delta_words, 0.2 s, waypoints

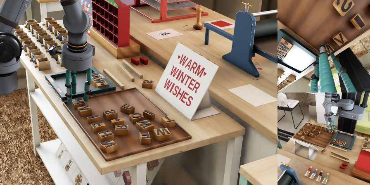R -207 726 1441, -8 98 19, 38 21 -90, 51. Base. Camera 766, 1 44 90, 100 -1 0

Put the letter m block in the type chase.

R right 0 tipaway 0 close 5
